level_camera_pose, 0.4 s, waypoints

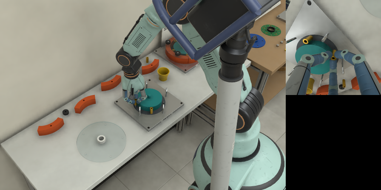R -23 1032 968, 9 100 3, -85 6 52, 8, tips 0 -11 146, 11 5 145, -11 6 146. Base. Camera 1932, 0 72 69, 100 -1 0
R494758492509600503415506552008t500500500i500500500m500500500 B500500500

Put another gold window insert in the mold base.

R494758492513599505415509552000t500505497i494496497m508496496
